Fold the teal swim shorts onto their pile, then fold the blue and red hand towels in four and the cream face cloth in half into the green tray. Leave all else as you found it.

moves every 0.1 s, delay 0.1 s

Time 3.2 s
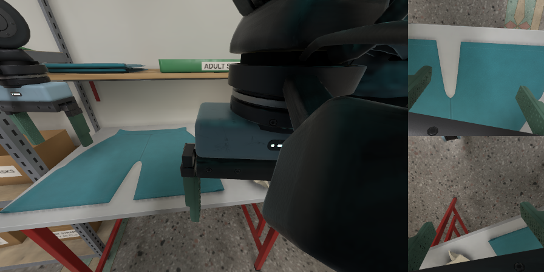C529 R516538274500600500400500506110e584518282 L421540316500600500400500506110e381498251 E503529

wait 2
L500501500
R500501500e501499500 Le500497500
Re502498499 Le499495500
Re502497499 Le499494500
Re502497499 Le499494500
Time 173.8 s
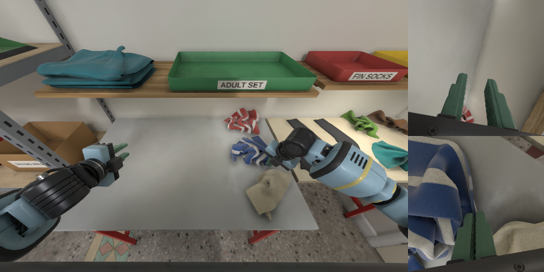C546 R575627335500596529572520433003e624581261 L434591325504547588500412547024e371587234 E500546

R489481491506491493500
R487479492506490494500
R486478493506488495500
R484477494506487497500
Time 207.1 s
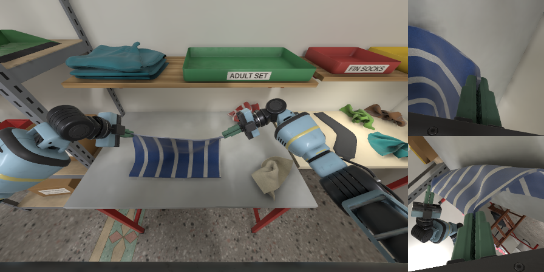C546 R523597350411542482546581465002e592581286 L428597350518578560500439579003e374576257 E500546

R500506507 L500506507
L500501502501500500500
hold
hold
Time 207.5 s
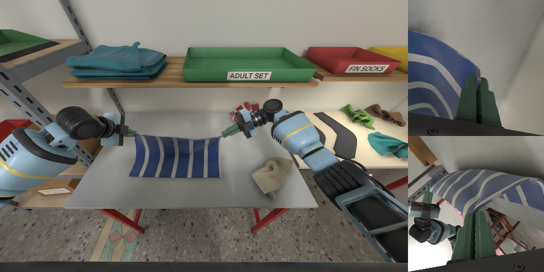C546 R523600353412543482547582466002e589579288 L428600353518578560500439579003e376577258 E500546

R500500500501500500500
hold
hold
hold
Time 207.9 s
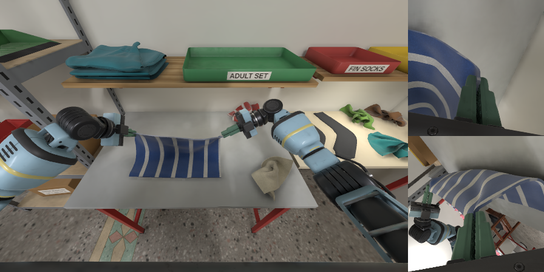C546 R523600353412543483547582467002e589580288 L428600353518578560500439579003e376577258 E500546

hold
hold
hold
R499504497502499499500e505500498 L498504497501500501500
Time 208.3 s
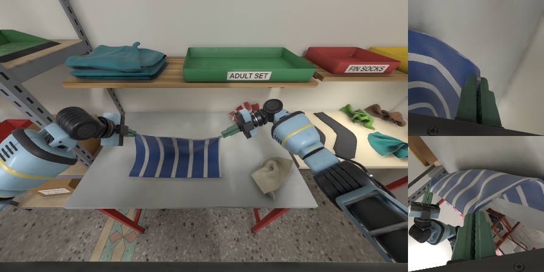C546 R523600353412543483547582467002e589580288 L428600353518578560500439579003e376577258 E500546

R498508493504499498500 L497509494502499501500
R497511490506499497500 L497511491503499501500
R497512489506499497500 L496511491504499501500
R497513489507499497500 L496513490504500501500
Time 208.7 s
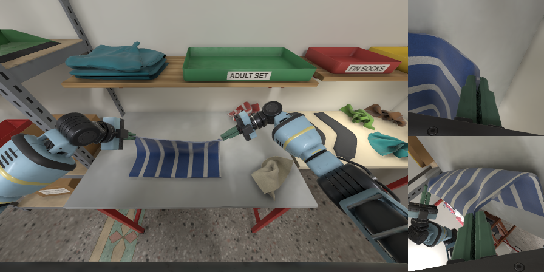C546 R522603350413547484549582472002e592581285 L427603351516576563500437577003e374578255 E500546

R497513488507499497500 L496514489503499502500
R497514486506499497500 L497514488503499502500
R498514486506499497500 L498514487503499502500
R498514485506499497500 L497514486503499502500
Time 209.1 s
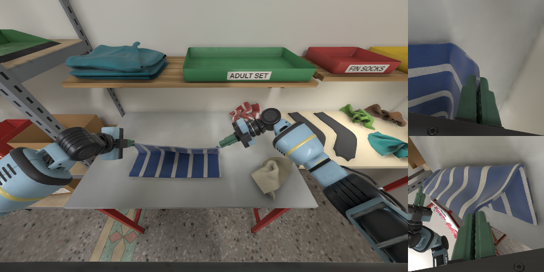C546 R520608345415552488553582480002e596586281 L426608346514573566500433574003e372579249 E500546

R498514485506499496500 L497514486504499501500
R498514484506499496500 L497515486504498501500
R498515484506499496500 L499515486503498502500
R499515485505499497500 L499514486502499502500
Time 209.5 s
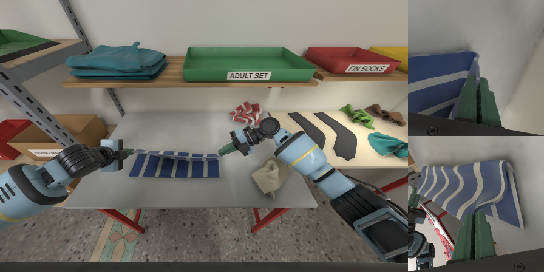C546 R519615338419558492558580488002e601590276 L424615340511570570500429571003e369580242 E500546

R500514486505499497500 L499515487502499501500
R500514487505499496500 L499515488
R499514487504500496500 L500514488502500500500
R500513488504500497500e508501491 L499513489
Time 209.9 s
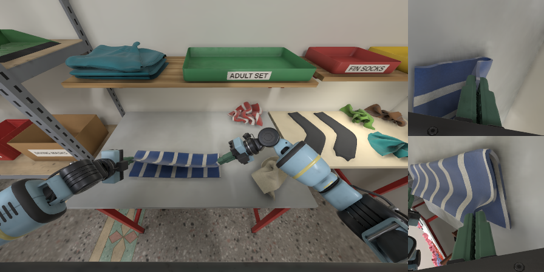C546 R519621332422562496563578495002e604593271 L424621334508569572500427569003e368581236 E500546

R500512489504500497500e508501492 L500512490501499501500
R500511490503500497500 L500511491501499501500
R500511491502499498500 L500510492
R500505495502499499500 L499505495501500500500
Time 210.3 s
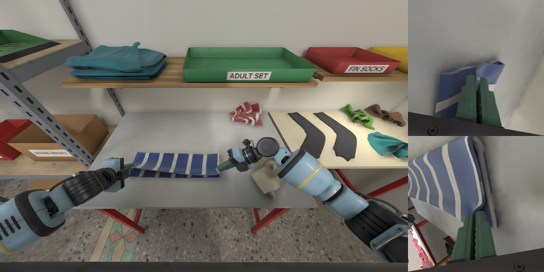C546 R519627327425566499566575498002e607594267 L424627330507567574500426568003e368583232 E500546

L500502498
hold
hold
hold
hold
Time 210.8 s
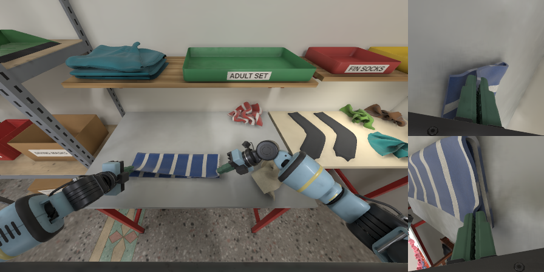C546 R519628326425567500567575500002e608594266 L424628328507567574500426567003e368583231 E500546

L499500501
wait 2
L500500500
hold
R500501501 L500501501
R500502505 L500501504
R500502508 L500501507
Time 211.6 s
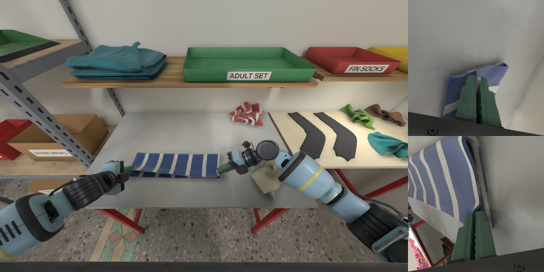C546 R519628326425567500567575500002e608594266 L424628329507567574500426567003e368583231 E500546

L500501505
R501500502500500499514 L500500502500500500515
R501498500 L499498500500500500513
R502497500 L499497499
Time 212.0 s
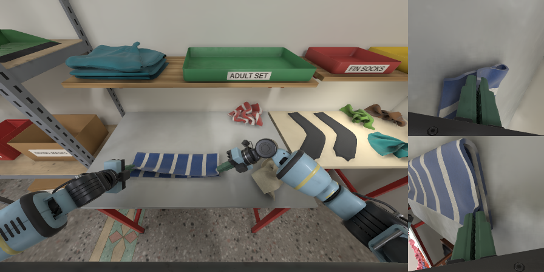C546 R519629328426567500567574500002e606594267 L424629331507567574500426567009e369584232 E500546

R503497500 L498497499
R505498500 L496498498
R509497500 L491498497
R514496500 L486497496
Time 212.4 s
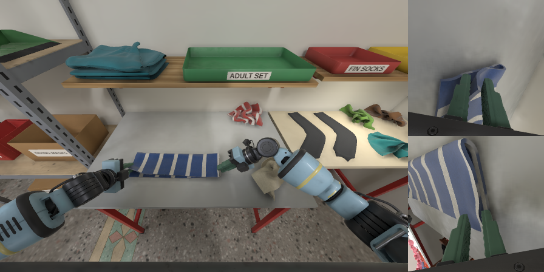C546 R520627328426567500567574500016e607593267 L423628330507567574500426567016e368582232 E500546

R519493500 L482495496
R519491500 L480494496
R512493500 L487495498
hold
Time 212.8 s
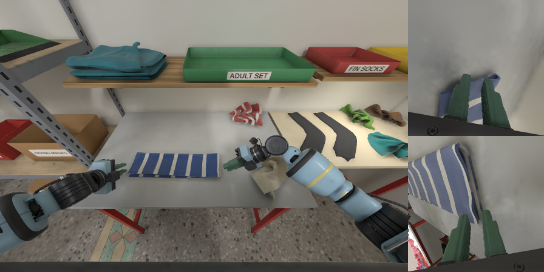C546 R527624328426567500567574500016e612591265 L415626328507567574500426567016e364575229 E500546

hold
L500500500
R500499500500501500504 L500500500500500500505
R500498499498504499500 L500498501499502501500
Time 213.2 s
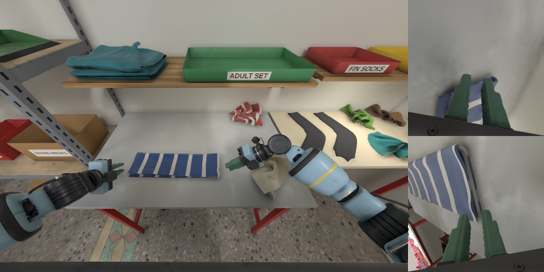C546 R528624328426567500567574500016e612591265 L414625328507567574500426567016e363573229 E500546

R500497498495508498500 L500497502498505502500
R499496498494510498500 L500496503497507503500
R499495498494510498506 L501496503497507503500
R499496498494511497500 L501496503497507503500
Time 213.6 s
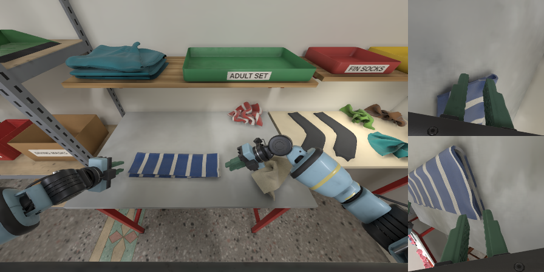C546 R528622327428569504568572487022e614590264 L415624329511570571508428569021e362571230 E500546

R498496498494511497500 L502497503496507503504
R497495497493511497500 L502496503496507503500
R497495498493512497505 L503496503496508503500
R497495498493513497500 L503496503496508503500
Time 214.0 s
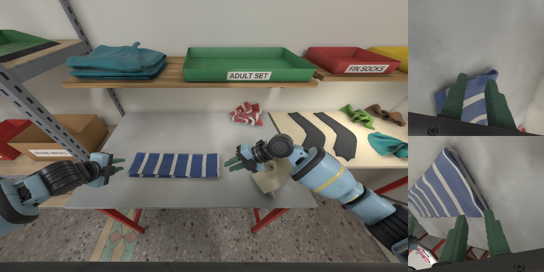C546 R527620326432573509567567468027e615590264 L415622330515574566519433572025e362569233 E500546

R497495497493513497500 L504496504496508503505
R496496497492513496500e499495505 L504496504496509503500
R495496498492513496505 L505497504496509503503
R495496498492514497500 L505497504496509504500
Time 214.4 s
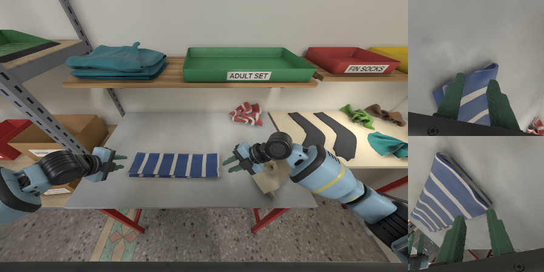C546 R525619325438577513562559448032e615589266 L417621332519578559531438572033e363569236 E500546

R494497497492514497503 L506497504495510504503
R494497497491514496500 L506497504495510504500
R493497498491515496503 L507498505496510504503
R493498498491515496500 L507499505496509504500
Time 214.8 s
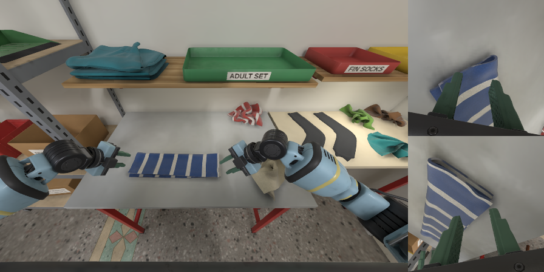C546 R523617324445582515552548429038e612588268 L420620334522584550545446570039e364570241 E500546

R492498497491515496500 L507499504495510504500
R493499497493516497500 L507499504495510504500
R492500497494517499503 L508500505495509504500
R490501497496518500500 L510500505495509504500
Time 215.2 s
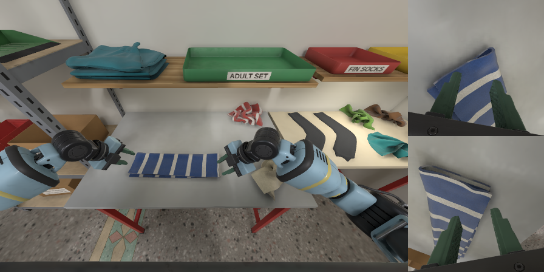C546 R520617323453586517534536413041e607589272 L423619336524588541559453566039e368572248 E500546

R488501497497519501500 L512500505496510503503
R486501497497519502500 L514501506496510504500
R485501497497519502500 L516502506495509504500
R484501498497519501500 L517501506495509504500
